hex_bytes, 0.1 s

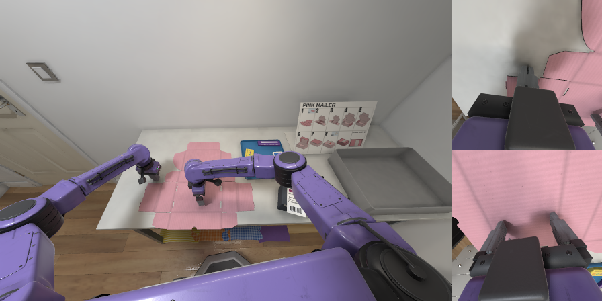R -117 704 310, 0 100 0, -6 0 100, 94. L -367 705 393, 0 100 0, 100 0 -4, 2. Base. Head -9 50. Camera 727, 0 77 64, 100 0 0

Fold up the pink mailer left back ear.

7DB80C80D8007FF8200008368378088017FE82EEF4800800800800800
